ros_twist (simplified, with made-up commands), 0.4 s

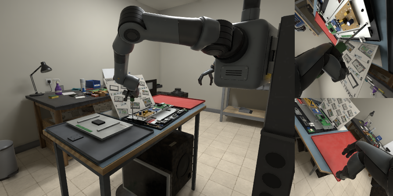R 469 -515 185, 0 0 -100, 84 54 0, 63, tips 16 7 123, 27 86 125, 6 86 125, -16 86 121. L 657 197 170, 98 -1 -22, 10 91 40, 0, tips 23 -35 94, 25 -41 68, 6 -39 65, -13 -36 59. Base. Camera -165 803 370, 70 -68 -22, -70 -72 -1

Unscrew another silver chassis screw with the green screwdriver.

right_twist: {linear: {x: 0.000, y: 0.000, z: 0.000}, angular: {x: 0.00, y: 0.00, z: 0.00}}
right_gripper: {position: 0.062}
right_thumb: {thumb_x: 0.000, thumb_y: 0.000, thumb_z: 0.000}
right_index: {index_x: 0.000, index_y: 0.000, index_z: 0.000}
right_middle: {middle_x: 0.000, middle_y: 0.000, middle_z: 0.000}
right_ring: {ring_x: 0.000, ring_y: 0.000, ring_z: 0.000}
left_twist: {linear: {x: 0.000, y: 0.013, z: 0.001}, angular: {x: -0.01, y: 0.01, z: 0.22}}
left_gripper: {position: 0.000}
left_thumb: {thumb_x: 0.000, thumb_y: 0.000, thumb_z: 0.000}
left_index: {index_x: 0.000, index_y: 0.000, index_z: 0.000}
left_middle: {middle_x: 0.000, middle_y: 0.000, middle_z: 0.000}
left_ring: {ring_x: 0.000, ring_y: 0.000, ring_z: 0.000}
cmd_vel: {linear: {x: 0.000, y: 0.000}, angular: {z: 0.000}}
